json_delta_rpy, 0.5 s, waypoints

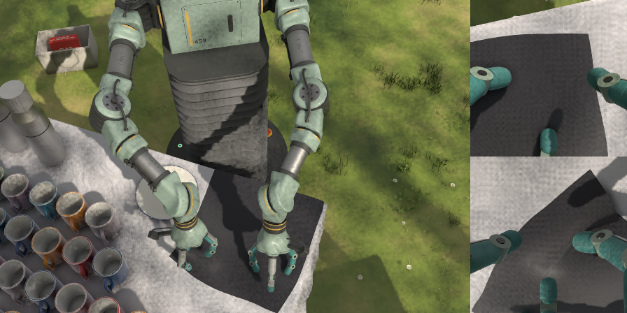R 672 -148 52, 20 0 -98, -85 50 -17, 55, tips 0 -37 146, 29 17 145, -31 18 146. L 752 51 27, 50 -13 -86, 83 -20 52, 80, tips 0 48 147, 42 -23 147, -42 -24 147. Camera 1193 -53 1278, -56 4 -83, 15 99 -5

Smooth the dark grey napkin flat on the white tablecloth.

{"right": {"position": {"x": -1.1, "y": -36.7, "z": -8.3}, "rotation": {"roll": 7.6, "pitch": -4.0, "yaw": 0.5}, "grip": 0.43, "thumb": {"thumb_x": 0.0, "thumb_y": -1.6, "thumb_z": 0.7}, "index": {"index_x": 3.9, "index_y": 2.0, "index_z": 0.7}, "middle": {"middle_x": -1.9, "middle_y": 1.1, "middle_z": 0.7}}, "left": {"position": {"x": 0.1, "y": -0.8, "z": -4.5}, "rotation": {"roll": -0.7, "pitch": 0.0, "yaw": -0.3}, "grip": 0.58, "thumb": {"thumb_x": 0.0, "thumb_y": 0.2, "thumb_z": 0.0}, "index": {"index_x": 2.1, "index_y": -3.1, "index_z": 0.3}, "middle": {"middle_x": 0.2, "middle_y": 0.5, "middle_z": 0.0}}}
